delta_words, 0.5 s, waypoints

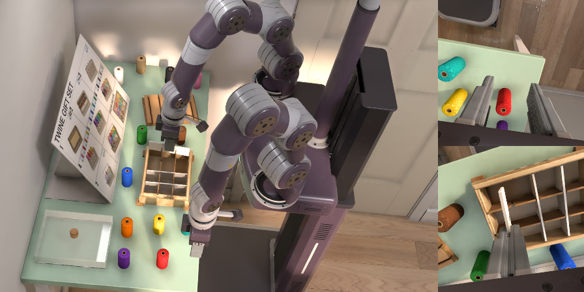R 35 1417 1127, -1 100 0, -12 0 -99, 2. L 120 1391 790, 0 100 0, -4 0 -100, 46. Base. Camera 1522, 10 77 62, 99 -13 0

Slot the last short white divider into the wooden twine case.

R right 2 down 22 near 8 ccw 5 close 2 L right 0
